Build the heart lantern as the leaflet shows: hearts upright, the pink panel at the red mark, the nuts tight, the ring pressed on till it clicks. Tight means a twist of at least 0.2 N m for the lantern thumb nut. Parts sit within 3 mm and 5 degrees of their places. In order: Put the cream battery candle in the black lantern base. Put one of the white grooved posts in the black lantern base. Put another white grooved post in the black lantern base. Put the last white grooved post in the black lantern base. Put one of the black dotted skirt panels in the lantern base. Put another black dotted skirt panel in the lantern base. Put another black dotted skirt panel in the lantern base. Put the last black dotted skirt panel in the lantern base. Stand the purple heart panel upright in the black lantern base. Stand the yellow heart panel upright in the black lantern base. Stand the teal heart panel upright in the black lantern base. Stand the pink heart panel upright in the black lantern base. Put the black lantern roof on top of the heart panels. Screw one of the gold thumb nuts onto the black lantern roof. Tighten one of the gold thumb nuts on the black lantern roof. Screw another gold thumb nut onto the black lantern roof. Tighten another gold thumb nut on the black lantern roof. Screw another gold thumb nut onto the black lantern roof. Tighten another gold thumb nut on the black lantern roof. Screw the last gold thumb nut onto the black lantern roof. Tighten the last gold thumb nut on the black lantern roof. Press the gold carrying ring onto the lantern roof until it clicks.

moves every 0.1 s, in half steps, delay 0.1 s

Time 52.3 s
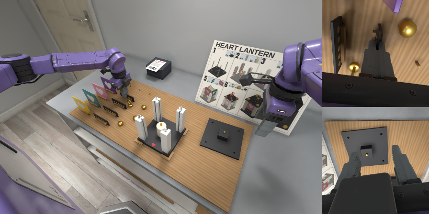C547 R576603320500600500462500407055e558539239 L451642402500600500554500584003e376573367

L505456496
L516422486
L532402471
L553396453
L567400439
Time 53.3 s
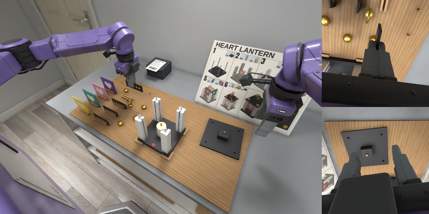C547 R576603320500600500462500407055e558539239 L471609385500600501554499584003e390559370

L582418423
L589440418
L598464413
L602486407
L600496408500502500500
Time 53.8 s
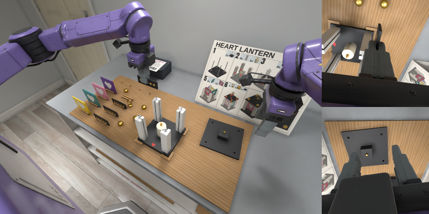C547 R576603320500600500462500407055e558539239 L488595370500600500553500585003e405553367

L584500422
L564500442
L537500467
L516500486
hold
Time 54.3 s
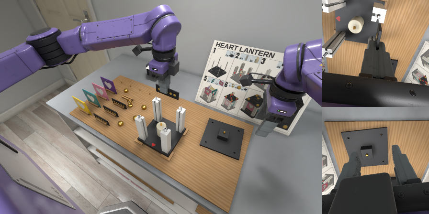C547 R576603320500600500462500407055e558539239 L505595355499600501554500584003e423552359

hold
hold
L500516500
L500532500
L498550501
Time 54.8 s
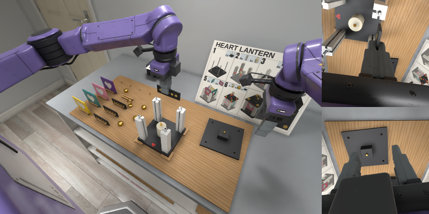C547 R576603320500600500462500407055e558539239 L505596354500600501554500584003e422553359

L498552501499500498500
L498546501
L500536500
L500526500
L500520500
